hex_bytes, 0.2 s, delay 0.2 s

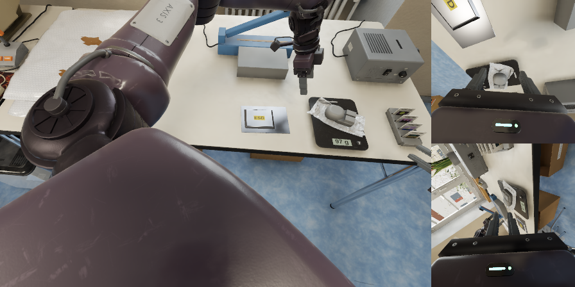R 524 480 240, -27 38 88, -29 85 -45, 18. L 303 500 516, 34 93 -16, 45 0 89, 74. Camera 1355, 0 87 49, 100 0 0

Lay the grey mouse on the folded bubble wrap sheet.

7FF800802800800800D6F8178067E98008007FF54D
